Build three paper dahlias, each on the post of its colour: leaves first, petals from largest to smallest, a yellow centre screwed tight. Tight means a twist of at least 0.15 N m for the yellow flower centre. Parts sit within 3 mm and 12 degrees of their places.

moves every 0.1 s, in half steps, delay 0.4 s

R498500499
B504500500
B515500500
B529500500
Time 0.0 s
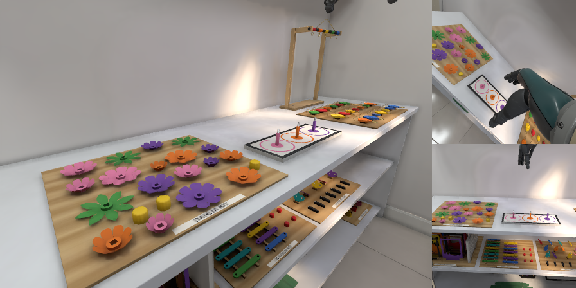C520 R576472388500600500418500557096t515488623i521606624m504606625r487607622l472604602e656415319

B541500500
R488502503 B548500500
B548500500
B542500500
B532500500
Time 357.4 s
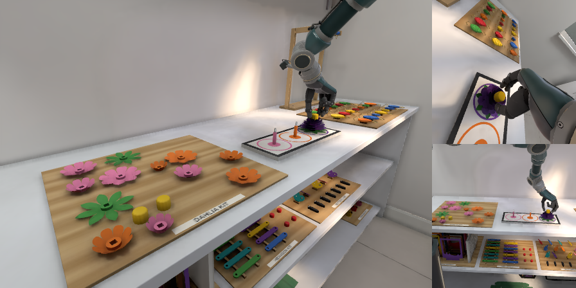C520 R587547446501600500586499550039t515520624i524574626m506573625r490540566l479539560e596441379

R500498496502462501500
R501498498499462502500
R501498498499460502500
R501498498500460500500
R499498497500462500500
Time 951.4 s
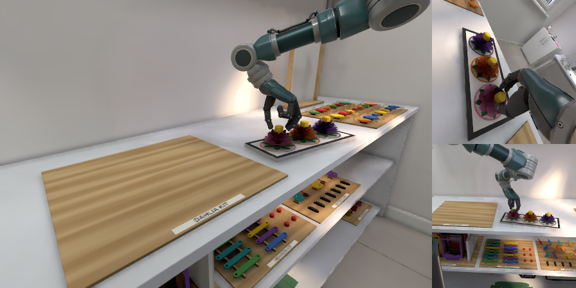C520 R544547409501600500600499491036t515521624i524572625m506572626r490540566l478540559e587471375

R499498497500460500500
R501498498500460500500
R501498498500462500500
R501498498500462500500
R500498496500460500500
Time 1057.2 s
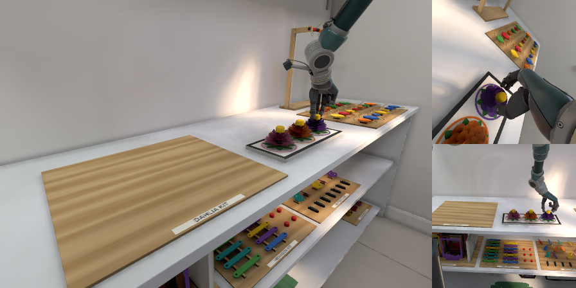C520 R587547445500600499565501576045t515517625i524577626m506576625r490541563l478540556e597434379

R502494496
R500488496
R500484496
R501478498r500500501
R501474498e483470508
R499476497
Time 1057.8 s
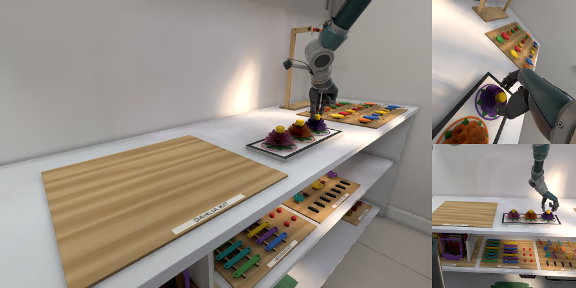C520 R587546445500600500565501576045t515517625i524577626m506576625r490541565l479539559e596432380

hold
R500496496
hold
hold
hold
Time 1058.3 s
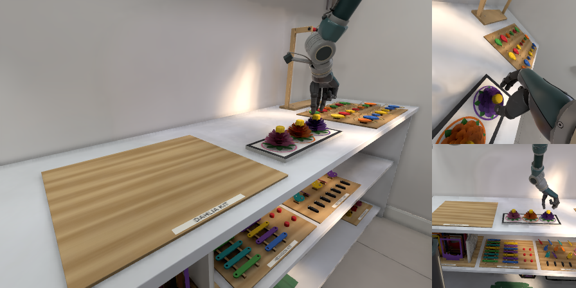C520 R587541445500600500565500576045t515517625i524577626m506576625r490540566l479539559e593426381

hold
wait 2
R499492493t500495500i500505500m500506500
R498484490t500490500i500511500m500511500
R492472488t500485500i500515500m500516500
R485462484500502500500t500483500i500517500m500517500
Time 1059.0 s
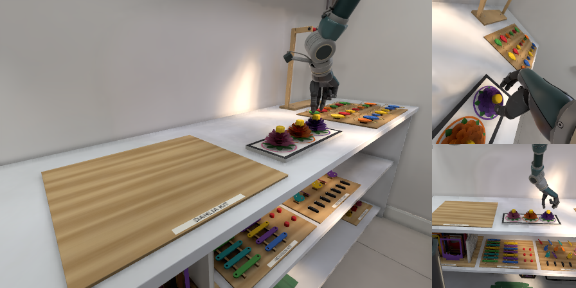C520 R587541445500600499565501576045t515517625i524577626m506576625r490540566l479539559e592425382

R478456477500504500500t500483499i500516499m500518500
R471456467500504500500t500485498i500511499m500514500
R458458457500506500500i500506499
R447462448500506500500i500504499e480462495
R438468437500506500500
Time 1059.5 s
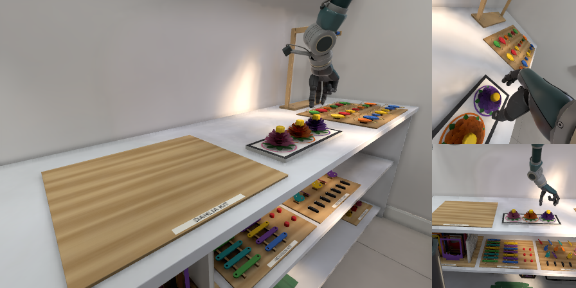C520 R584534442500600500566500575086t515497625i524598626m507598626r490540566l479539559e588416382

R435472431500506500500
R432478432500506500500e488488501
R434484433498506499500
R435490435498506499500
R435490435499506502500e494518508
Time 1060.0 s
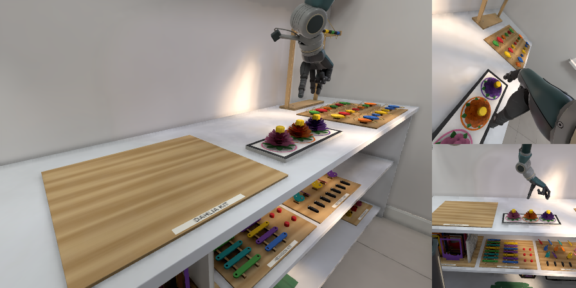C520 R569524429500600501570500571096t515487623i524605624m507606626r490540566l479539559e583405381

R435492435499506502500
R437494436500504500500e487528514
R443496441500504500500
R451496449500504500500
R460498458499504502500e473512512
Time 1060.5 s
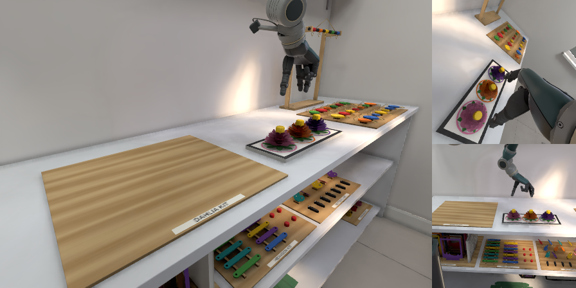C520 R551521412500600500574500567096t515487623i524606624m507606626r490540566l479539559e581408383

R469500466499504502500
R478498477
R487498485
hold
R498498495
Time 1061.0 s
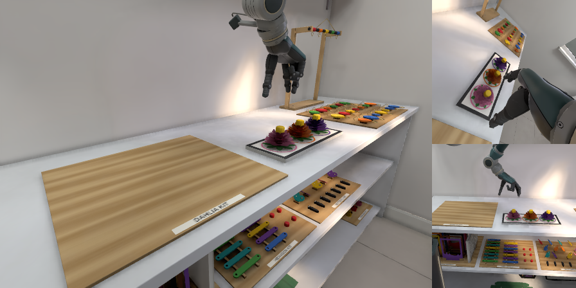C520 R538521400500600501576500565096t515487623i524606624m507606626r490540566l479539559e574412386

hold
hold
R501500498
hold
hold
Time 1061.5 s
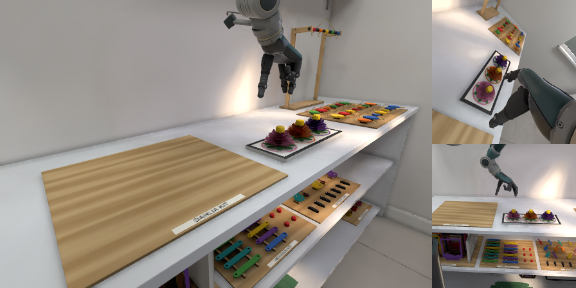C520 R537520398500600500577500564096t515487623i524606624m507606626r490540566l479539559e572412387

hold
hold
hold
hold
hold
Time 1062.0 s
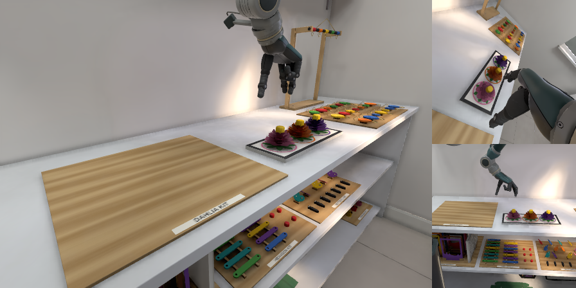C520 R537520398500600500577500564096t515487623i524606624m507606626r490540566l479539559e572412387

done
